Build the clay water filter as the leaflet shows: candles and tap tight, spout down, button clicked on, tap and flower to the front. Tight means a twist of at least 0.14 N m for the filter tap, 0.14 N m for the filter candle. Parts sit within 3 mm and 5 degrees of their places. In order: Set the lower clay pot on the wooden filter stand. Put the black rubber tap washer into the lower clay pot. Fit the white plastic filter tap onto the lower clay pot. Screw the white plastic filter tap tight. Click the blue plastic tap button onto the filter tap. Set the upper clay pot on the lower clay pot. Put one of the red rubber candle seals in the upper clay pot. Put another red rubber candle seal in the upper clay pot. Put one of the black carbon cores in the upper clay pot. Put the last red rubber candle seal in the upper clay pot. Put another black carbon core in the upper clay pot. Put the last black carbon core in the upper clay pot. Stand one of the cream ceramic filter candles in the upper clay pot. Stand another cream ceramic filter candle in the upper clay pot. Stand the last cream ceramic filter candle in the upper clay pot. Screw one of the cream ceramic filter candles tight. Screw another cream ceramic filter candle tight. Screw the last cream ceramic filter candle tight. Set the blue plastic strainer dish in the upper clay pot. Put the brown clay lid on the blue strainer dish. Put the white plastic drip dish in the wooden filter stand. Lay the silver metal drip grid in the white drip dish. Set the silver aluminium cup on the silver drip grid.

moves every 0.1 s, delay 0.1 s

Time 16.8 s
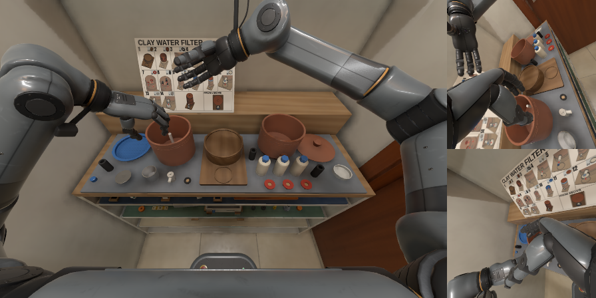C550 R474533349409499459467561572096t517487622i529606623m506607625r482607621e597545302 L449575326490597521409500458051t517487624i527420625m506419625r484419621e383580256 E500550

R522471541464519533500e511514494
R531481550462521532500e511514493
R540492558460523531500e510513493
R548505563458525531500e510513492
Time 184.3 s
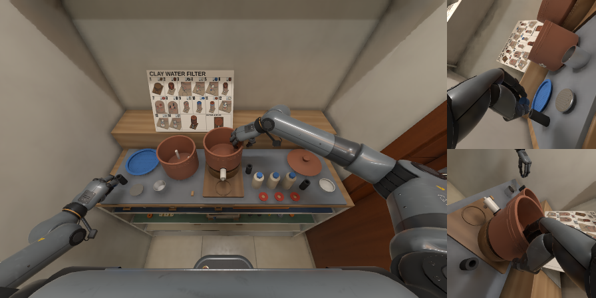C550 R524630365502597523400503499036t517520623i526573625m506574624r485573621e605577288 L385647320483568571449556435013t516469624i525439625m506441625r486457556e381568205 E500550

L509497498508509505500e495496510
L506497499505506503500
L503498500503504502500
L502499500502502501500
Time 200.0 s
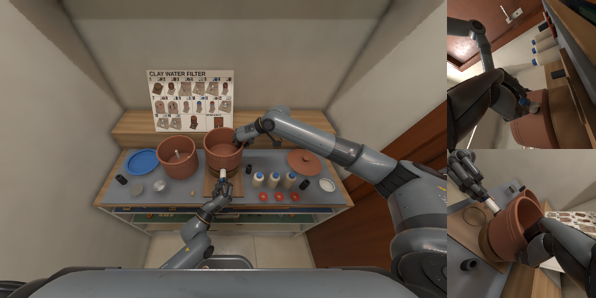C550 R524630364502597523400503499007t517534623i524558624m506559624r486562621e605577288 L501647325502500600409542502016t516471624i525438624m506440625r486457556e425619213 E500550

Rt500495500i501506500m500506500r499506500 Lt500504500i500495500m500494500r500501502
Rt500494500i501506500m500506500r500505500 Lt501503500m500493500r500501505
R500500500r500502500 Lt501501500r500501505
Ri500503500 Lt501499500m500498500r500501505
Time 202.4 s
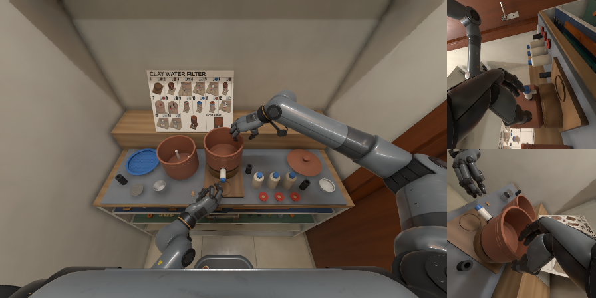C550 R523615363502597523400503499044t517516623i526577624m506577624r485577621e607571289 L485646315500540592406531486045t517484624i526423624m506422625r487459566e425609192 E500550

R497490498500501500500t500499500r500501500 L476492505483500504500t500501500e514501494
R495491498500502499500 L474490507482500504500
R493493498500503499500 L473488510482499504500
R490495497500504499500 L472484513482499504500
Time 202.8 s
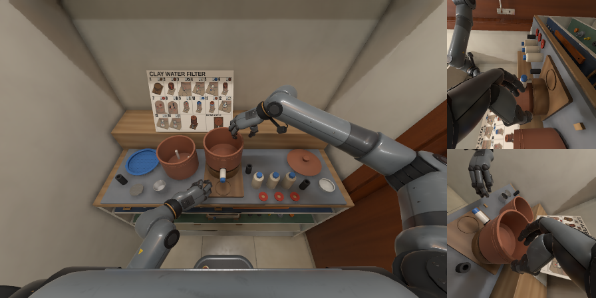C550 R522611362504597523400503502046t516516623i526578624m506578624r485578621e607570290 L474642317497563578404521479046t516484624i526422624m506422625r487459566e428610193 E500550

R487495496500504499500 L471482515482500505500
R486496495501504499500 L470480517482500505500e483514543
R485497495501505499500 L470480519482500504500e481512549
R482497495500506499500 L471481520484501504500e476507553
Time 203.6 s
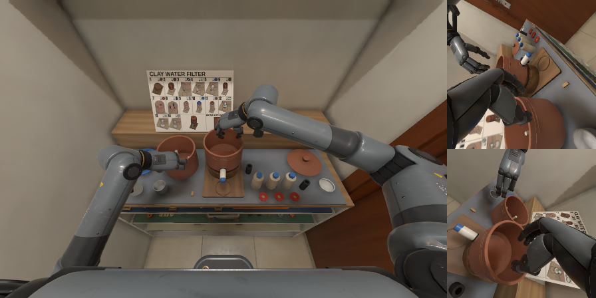C550 R505609357512597523403507521046t516516623i526578624m506578624r485578621e599572296 L448627333492589544401498484046t516485624i526422624m506422625r487459566e409615234 E500550

R464499492500510498500 L475492531497516503500
R463502492501511497500 L476494532498517503500
R464502493501511497500 L478495532499517503500
R465503493501511498500 L480495532499517503500
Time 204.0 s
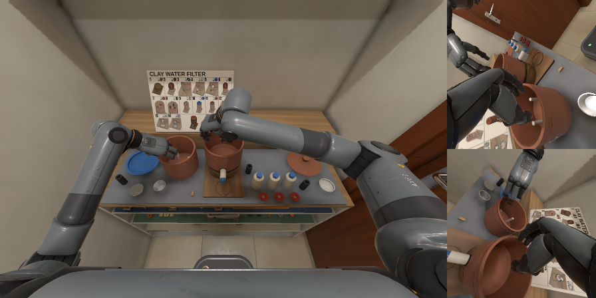C550 R489609353520596520408511537046t516516623i526578624m506578624r485578621e585575303 L437624347499591542401494511046t516485624i526422624m506422625r487459566e403608253 E500550

R466505494501512498500 L484496531499518503500
R468507495501512498500 L487498531499518503500
R470508495501511498500 L489500530499517503500
R471509496501510498500 L491501530500516503500
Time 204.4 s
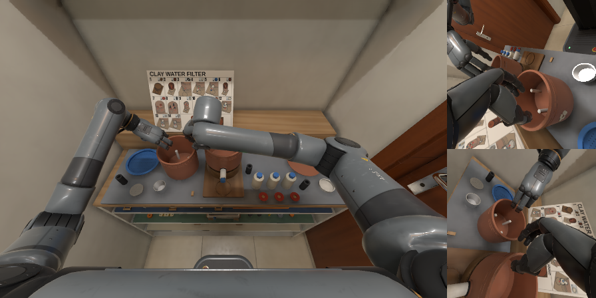C550 R475612351527595517417514554046t516516623i526578624m506578624r485578621e569577307 L430623361506591540408490537046t516485624i526422624m506422625r487459566e402598272 E500550

R472511496501510498500e466499505 L493502529500516503500
R476513497501509498500 L494503525499514503500
R480516498501507498500 L494503521499511502500
R486519499501505499500 L496505516500507502500
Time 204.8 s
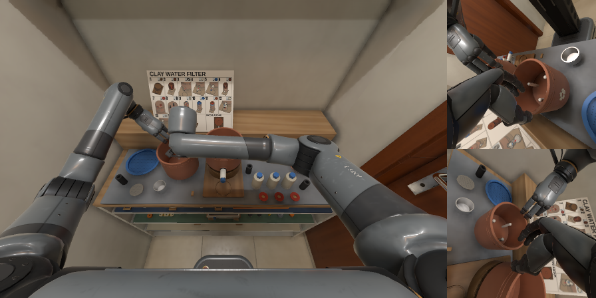C550 R464618349532594514425516565046t516516623i526578624m506578624r485578621e556577308 L427625372512592537418488557046t516485624i526422624m506422625r487459566e407588287 E500550

R491520500500503500500 L497507511500504501500
R495522499 L498510507
R497522500 L499511504501500501500
R498521500 L500513502
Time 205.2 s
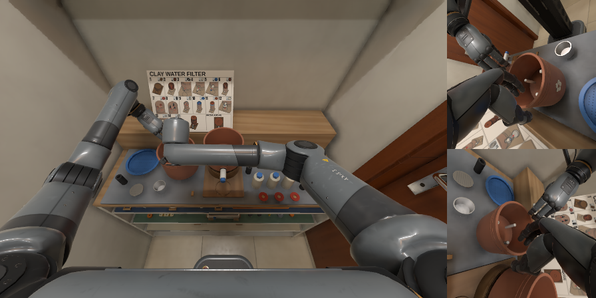C550 R461627349533594513427516567046t516516623i526578624m506578624r485578621e552581306 L426629376512592536421487560046t516485624i526422624m506422625r487459566e410585291 E500550

R499519500 L500515501
R500518500 L500517500
R500517500 L501517500
R500517500 L500517500
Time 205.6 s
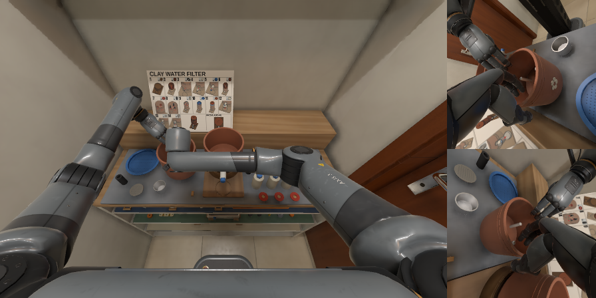C550 R461636350533594513427516567046t516516623i526578624m506578624r485578621e551584304 L426636377512592537421487560046t516485624i526422624m506422625r487459566e412587291 E500550

R500516499 L500515500
R500513499 L500513499
R500510500 L500511500
R501507500 L500508500
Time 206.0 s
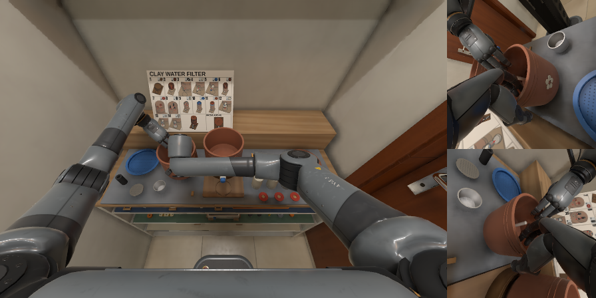C550 R461642349533594513427516567046t516516623i526578624m506578624r485578621e550586303 L426642377512592537421487559046t516485624i526422624m506422625r487459566e414587291 E500550

R501505500 L500504500
hold
hold
hold
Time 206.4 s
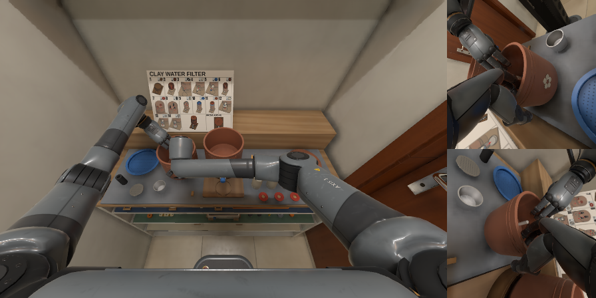C550 R461643349532594513427516567046t516516623i526578624m506578624r485578621e550587303 L426643377512592537421487560046t516485624i526422624m506422625r487459566e414588292 E500550

Rt500505500i500496500m500496500r500495500 Lt500495500i500505500m500506500
hold
Rt500505500i500496500m500496500r500495500 Lt500495500m500506500
Rt500504500i500496500m500496500r500495500 Lt500496500i500504500m500506500
Rt500504500i500496500m500496500r500495500 Lt500496500i500504500m500506500
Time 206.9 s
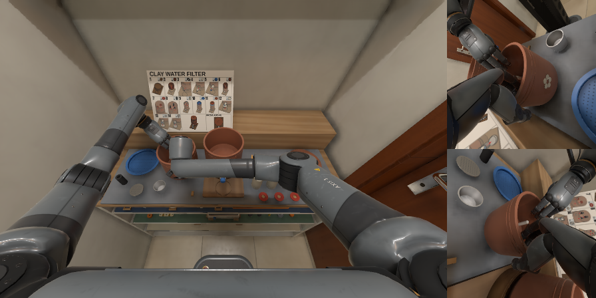C550 R461643349532594513427516567036t517521623i526573624m506573624r485572621e550587303 L426643377512592537421487559035t517479624i526427624m506429625r487459566e414588291 E500550

Ri500496500m500496500r500495500 Lt500496500i500504500m500506500
Rt500504500i500496500m500496500r500495500 Lt500495500i500504500m500506500
Rt500504500i500496500m500496500r500495500 Lt500495500i500504500m500506500
Rt500504500i500496500m500496500r500495500 Lt500495500i500504500m500506500
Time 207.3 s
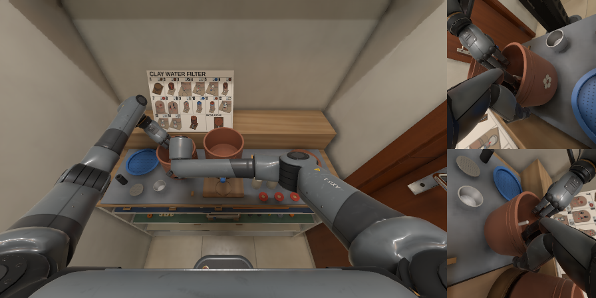C550 R461643349532594513427516567026t517525624i525568624m506568624r486566621e550587303 L426643377512592537421487559023t517474624i525433624m506437625r487459566e414588291 E500550

Rt500504500i500496500m500496500r500495500 Lt500495500i500504501m500506500
Rt500504500i500496500m500496500r500495500 Lt500495500i500504501m500506500
Rt500504500i500496500m500496500r500495500 Lt500495500i500505500m500501499
Rt500504500i500496500m500496500r500500499 Lt500495500i499507499
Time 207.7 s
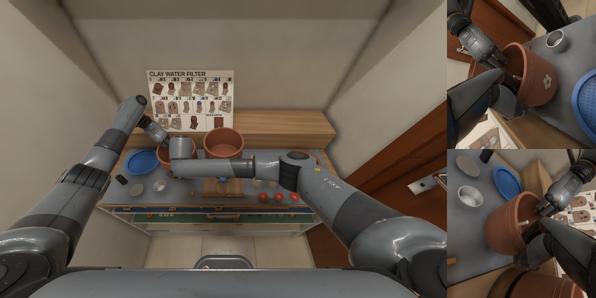C550 R461643350532594513427516567017t517530624i525563624m506563624r486562622e550587303 L426643377512592537421487560013t517468624i525437625m506441626r487459566e414588291 E500550

Rt500504500i500496500m500496500r500501499 Lt500495500i499507499m500500499
Rt500504500i500496500m500496500 Lt500495500i499506500
Rt500504500i500496500m500496500 Lt500495500i500500499
Rt500505500i500496500m500496500 L500500500t500495500
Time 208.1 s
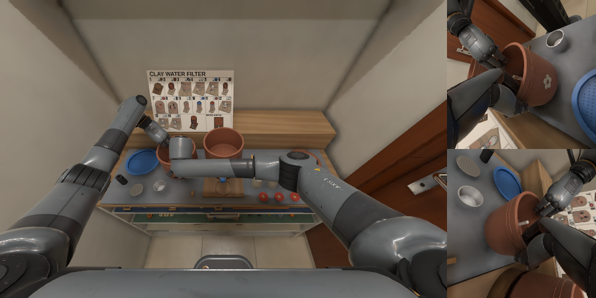C550 R461643350532594513427516567007t517534624i525559624m506558624r486563621e550587303 L426643377512592537421487560005t517463624i524442625m506440625r487459566e414588292 E500550

Rt500505500i500496500m500495500 Lt500499499i500503499
Rt500503500i500495500m500501500 Lt501489496i499510498m500506497r500500499
Rt501510496i500495498m500498498 Lt503479491i499515496m500511495r500500497
Rt503521491i499490495m500495497r500498500 Lt504472487i499518493m500514493
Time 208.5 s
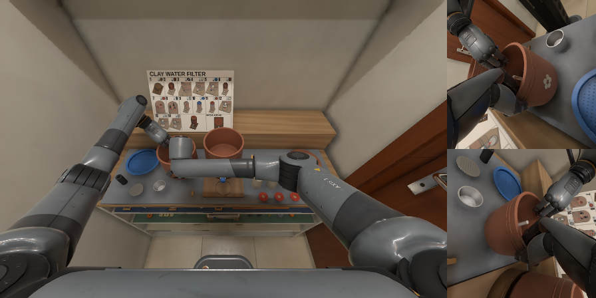C550 R461643349532594513427516567004t517537624i524556625m506557624r486563621e550587303 L426643377512592537421487559002t516461623i524443625m506442624r487459565e414588292 E500550

Rt504529486i499485492m500491496r500497499 Lr500500497
Rt504527487i499485493r500496499 Lt504472487r500500497
hold
L500500501500500500500r500500497
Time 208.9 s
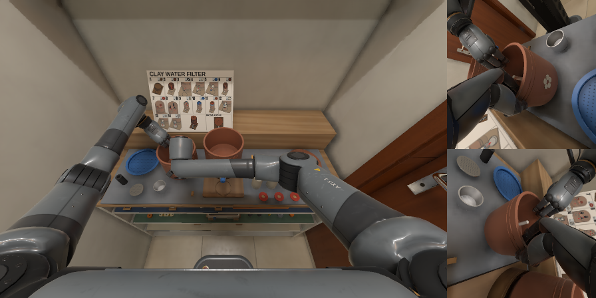C550 R461643349532594513427516567001t517538623i524556624m506557624r486562620e550587303 L426643377512592537421487560001t516461623i524443625m506443624r487459561e414588292 E500550

hold
Lr500499497
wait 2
Lt505472487r500499498
hold
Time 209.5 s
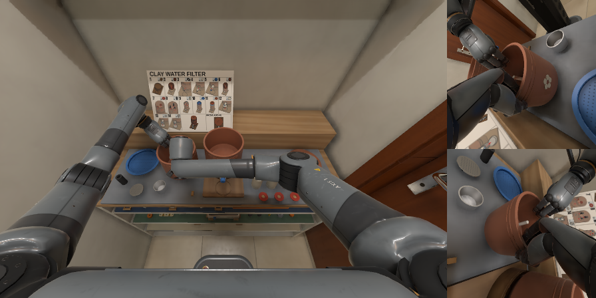C550 R461643349532594513427516566001t517538623i524556624m506557624r486562621e550587303 L426643377512592536421487560001t516460623i524443625m506443624r486458557e414587292 E500550

hold
R500499500 L500499500
R500497500 L500498500
R500496500 L500496500
R500494500 L500494500
R500491500e500494504 L500491500
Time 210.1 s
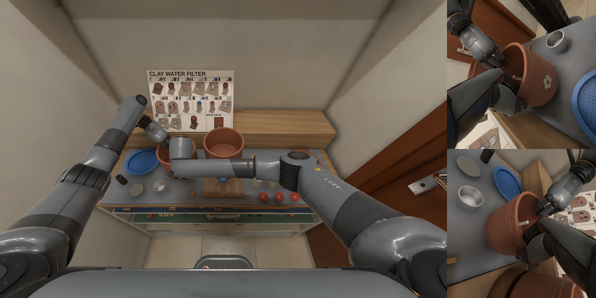C550 R461643349532594513427516566001t517538623i524556624m506557624r486562621e551586302 L426643376512592536421487560001t516460623i524443625m506443624r486458556e414587291 E500550

R500489499 L500488499
R501489498 L501488498
R500487497 L501487498
R500488498 L501489498
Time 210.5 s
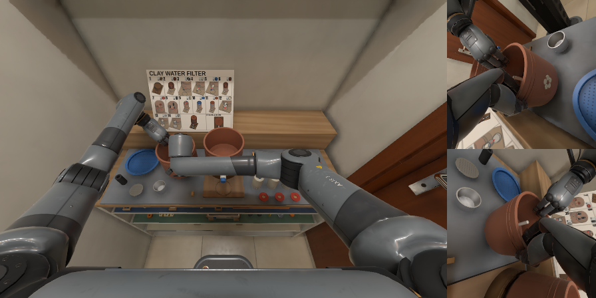C550 R461639349532594513427516566001t517538623i524556624m506557624r486562621e551584304 L426640376512592536421487560001t516460623i524443625m506443624r486458556e413587291 E500550

R500491498 L500491498
hold
hold
L501496498
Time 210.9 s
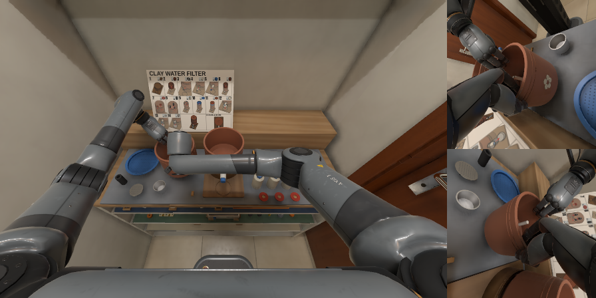C550 R461637349532594513427516566001t517538623i524556624m506557624r486562621e552584304 L426638376512592536421487560001t516460623i524443625m506443624r486458556e413587290 E500550

R501496498
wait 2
R501496498 L501496498
R501496497 L501495497
R501496497
hold
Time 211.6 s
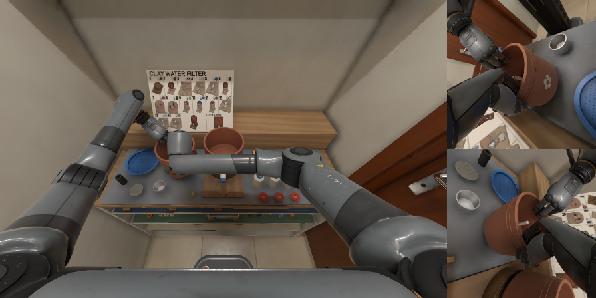C550 R461637349532594513427516566001t517538623i524556624m506557624r486562621e552584304 L426638376512592536421487560001t516460623i524443625m506443624r486458556e413587290 E500550

R501496498
hold
R501496498 L501495498
R501492498e499494500 L500491498e500495499
R500486498e499487500 L500486498e500489500
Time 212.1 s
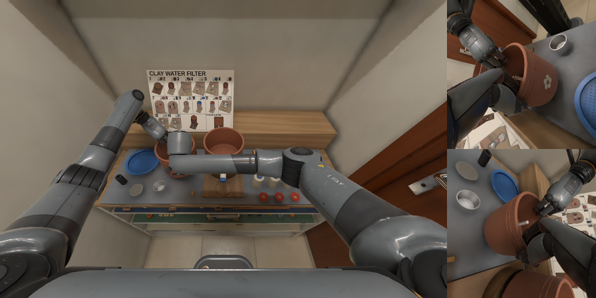C550 R461637349532594513427516566001t517539623i524556624m506557624r486562621e552583304 L426637376512592536421487560001t516460623i524443625m506443624r486458556e413586290 E500550

R500480498e499482500 L501480498e499483500
R501475497e500479501 L501475497e498480499
R501470497e500477501 L501469498e498478499
R501471498e499477501 L500471498e499479499
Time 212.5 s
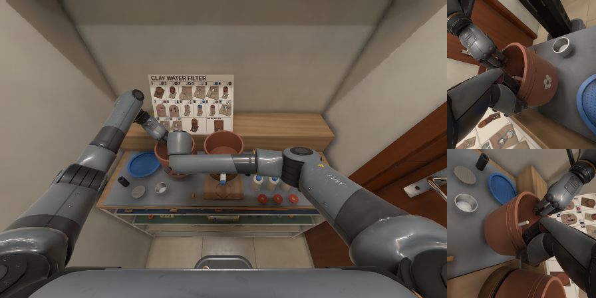C550 R461636349532594513427516566001t517539623i524556624m506557624r486562621e552582304 L426637376512592536421487560001t516460623i524443625m506443624r486458556e412586290 E500550

R501475498e499478501 L500475498e499479500
R501477498t504525489m500491496r500496498e499479500 L500477498e499480499
R501477499e499479500 L500476498e499480499
R501477498e499479500 L500476498e499479499
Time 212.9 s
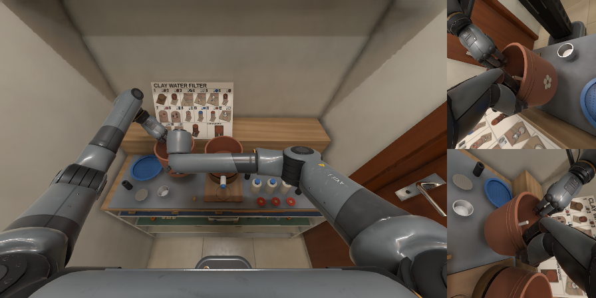C550 R461635349532594513427516566001t517538623i524556624m506557624r486562620e552582304 L426636376512592536421487560001t516460623i524443625m506443624r486458556e412586290 E500550

R501475497e499478501 L501475498i499517493m500511495e499478500
R501475497e499478501 L501475498e499479500
R501476498e499479500 L500476498e499480499
R500477498e499479500 L500476498e499480499
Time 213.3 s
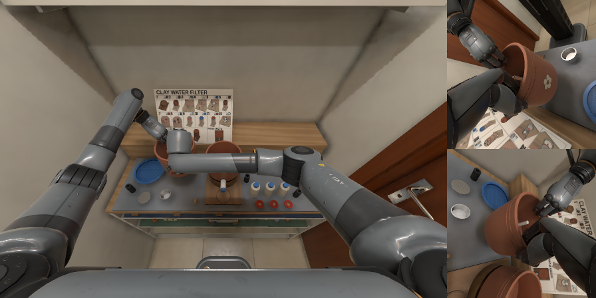C550 R461635349532594513427516566001t517538623i524556624m506557624r486562620e552582304 L426636376512592536421487560001t516460623i524443625m506442624r486458556e412586290 E500550

R500477498e499479500 L500476498e499480499
R501477498e499479500 L500477498e499480500
R501477498e499479500 L501477498e499480500
R501479498e499480500 L501479497e500481499
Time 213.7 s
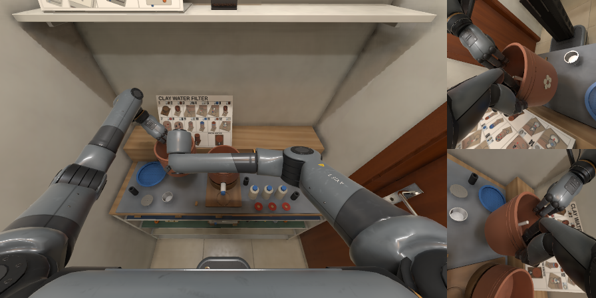C550 R461635349532594513427516566001t517538623i524556624m506557624r486562620e552582304 L426636376512592536421487560001t517460623i524443625m506442624r486458556e412586290 E500550

R501484498e499483499 L501484497e501483499
R501491497e499491499 L501491498e501490500
Re499498500 L501495498
hold
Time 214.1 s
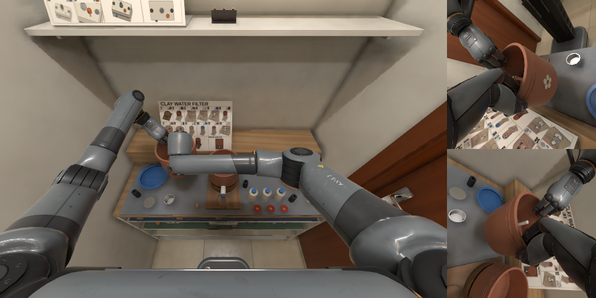C550 R461638349532594513427516566001t517538623i524556624m506557624r486562620e552584304 L426638376512592536421487560001t517460623i524443625m506442624r486458556e413587290 E500550

hold
hold
R501494498 L500494497
R501493498 L500492497501499500500
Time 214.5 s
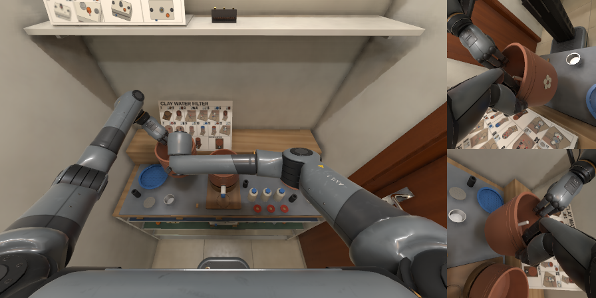C550 R461637349532594513427516566001t517538623i524556624m506557624r486562620e552584303 L426638376512592536421487560001t517460623i524443625m506442624r486458556e413587290 E500550

R501491499500499500500 L500491496501498500500
R502489499500497500500 L500490496500497501500
R503487500501496500500r500498499 L499487495500496501500
R504486501501496500500 L499485494500495500500
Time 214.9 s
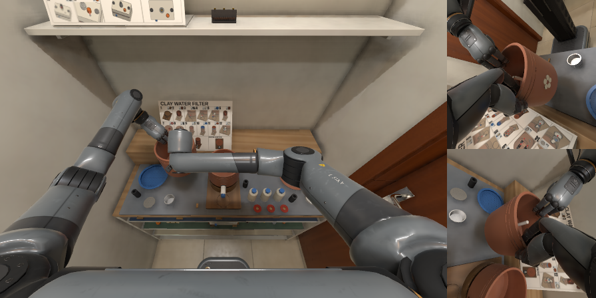C550 R462635349532594514425516564001t517538623i524556624m506557624r486562620e554583304 L426635375511592537419487557001t517460623i524443625m506442624r486458556e411588288 E500550

R505485501500495500500 L501484494500494500500
R506484502500493500500 L502485493501493500500
R509486503500492500500 L505486492501492500500
R512488504500492500500 L508488491500491500500
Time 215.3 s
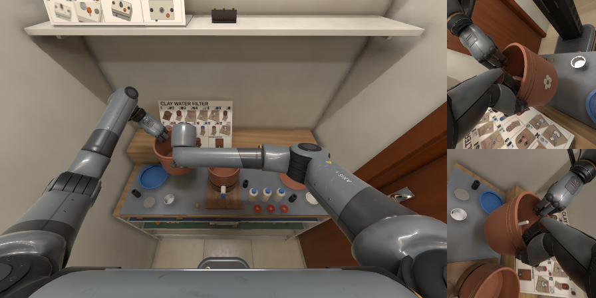C550 R464630351530594518419516556001t517538623i524556624m506556624r486562620e558580306 L426630373507592538413487548001t517460623i524443625m506443624r486458556e408591284 E500550

R514491504500491500500 L512491490500490500500
R517492505500490500500 L515493489500489500500
R518494505500488500500e522492501 L517494489500489500500
R519494506500488500500e522491500 L519495489501488499500
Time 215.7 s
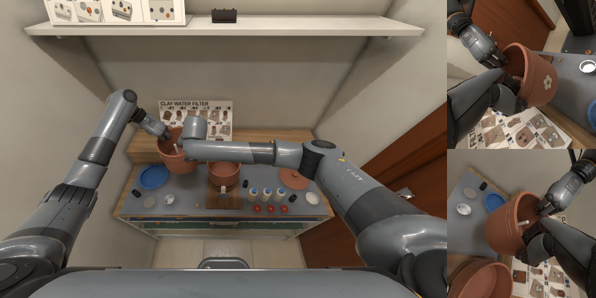C550 R471628355528594522411516543001t517538623i524555624m506556624r486562620e567578306 L430628370501592538407487534001t517461624i524444625m506443624r486458556e407596278 E500550

R519495506500488501500t505527488i499487495r500499500e521491499 L520496488501488499500
R518495506500488501500 L520495488500488500500
R518495506500488500500 L521495488500488500500
R518494507500488500500 L521496488500489499500
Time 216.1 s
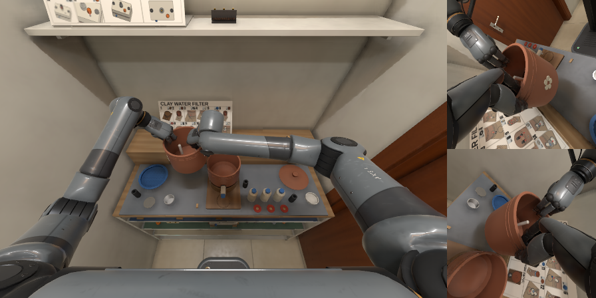C550 R480628359523594526405516526001t517537623i524555624m506556624r486562620e576575305 L437628367493592538402486516001t516461624i524444625m506443624r486458556e407601272 E500550

R518494507500488501500 L520496488500489499500
R519494506500488501500 L520495489501488500500
R519495505500488500500 L520496489501488500500t506471486
R518495506501488500500 L520496489500488500500
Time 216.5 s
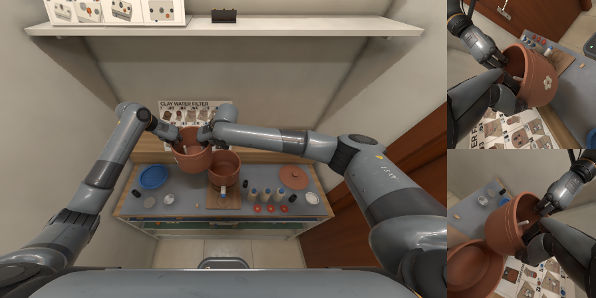C550 R488627363517594530402516508001t517537623i524555624m506556624r486562620e583571304 L445627363487592536401487498001t517461624i524444625m506443624r486458556e409606267 E500550

R517495506501488500500 L520496489500488500500
R516496506500488500500 L520496490501488500500
R515497506500489500500 L520497490501488500500
R514497505500489500500 L521496490500488500500
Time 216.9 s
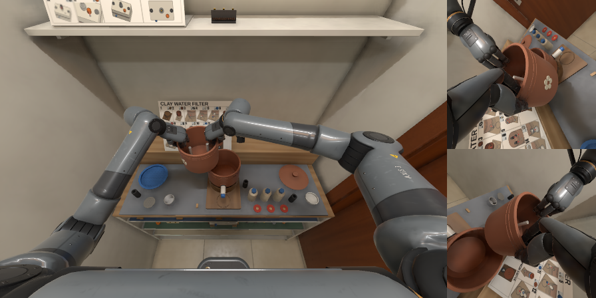C550 R496627367511594533402516489001t517537623i524555624m506556624r486562620e586569304 L453627359481592533403487479001t517461624i524444625m506443624r486458556e412609264 E500550

R513496505500488500500 L522496490500488500500
R512496505500488500500 L523496490501488500500
R511496505500488500500 L524497490501488500500
R511497505500488500500 L524497491500488500500
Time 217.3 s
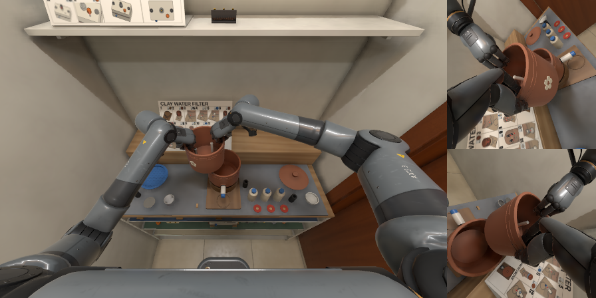C550 R502627371505593535405516472001t517537623i524555624m506556624r486562620e587568304 L461627355475592529409487461001t517461624i524444625m506443624r486458556e417613262 E500550

R510497504499488500500 L524497491500489500500
R509497504499488500500 L524496491501489500500
R509496504500488501500 L524496491501488500500
R510496504500488500500t503528487e493497504 L524496491500488500500
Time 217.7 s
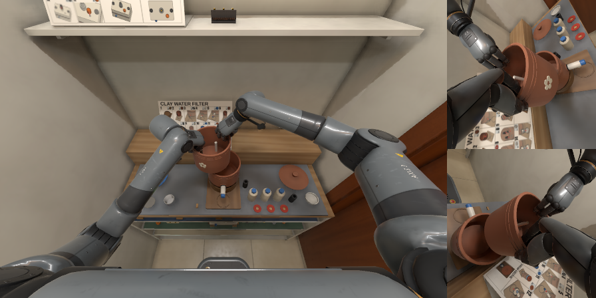C550 R507627375499594535412516455001t517537623i524555624m506555624r486562620e585568304 L470628352470592524417487446001t517462624i524444625m506444624r486458556e422615262 E500550

R510497503500488500500e491496505 L524497491500488500500
R510497504500488500500e490497505 L523497491501488500500e520506502
R510498504500489500500e490498505 L521497492501489500500
R509499503500490500500e489499505 L519498492500490500500
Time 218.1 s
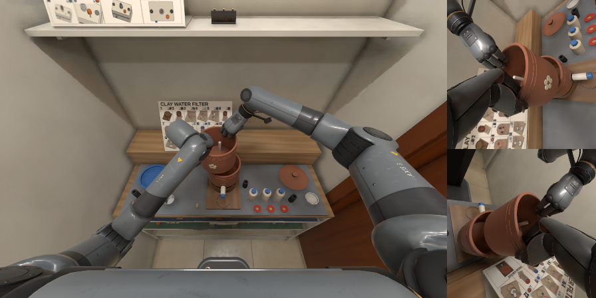C550 R512627379492593534422515439001t517537623i524555624m506556624r486562620e581567306 L480628349467593518428488431001t517461624i524444625m506444624r486458556e430618263 E500550

R508499503500491499500e489498504 L516499493500491501500
R507500502500493499500e490499504 L513501494500493501500
R506501501500495500500e493500503 L509501495500495500500
R504501501501497500500e495500502 L506501495500496500500t504471486m500510495
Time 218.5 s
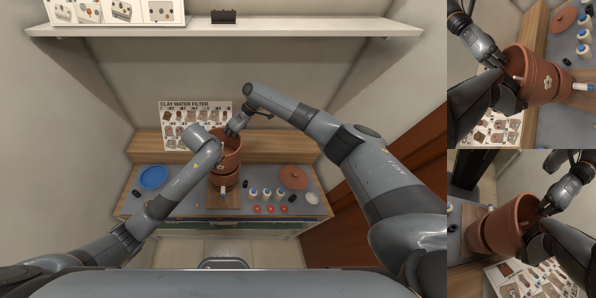C550 R515629381487594532430515430001t517538623i524555624m506556624r486562620e576568308 L486629347464592514437487423001t517461624i524444625m506443624r486458556e435619263 E500550

R503501500501498499500e496500501 L504502495
R502500499t504526488i499485493m500491495e498500501 L502501496500499500500
R501499498e500500501 L501500497500499500500
R501498499e500499501
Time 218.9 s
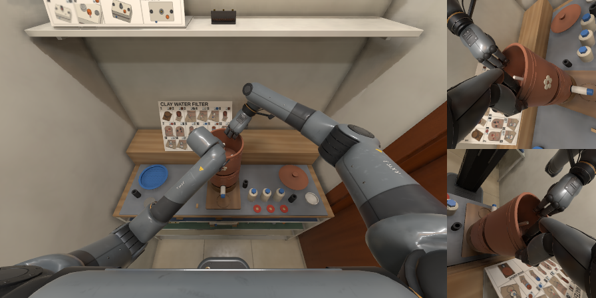C550 R516631381486594532433515427001t517538623i524556624m506556624r486562620e575568308 L488631347464593512440487421001t517461623i524443625m506443624r486458556e436619262 E500550

Re500499501
hold
L500497497
hold
hold
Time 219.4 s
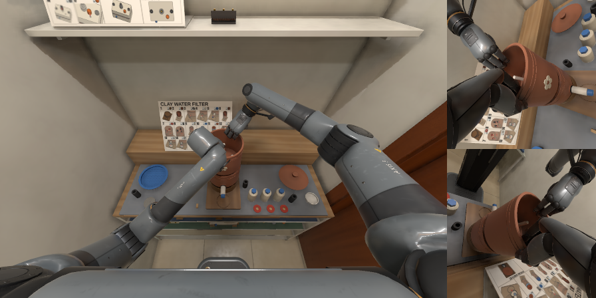C550 R516631382486594532433515427001t517538623i524556624m506556624r486562620e575568308 L488632347464593512440487421001t517461623i524443625m506443624r486458556e436619262 E500550

R501497497 L500497496
hold
R501497497 L499498496
R501497497 L499498495
R501497497
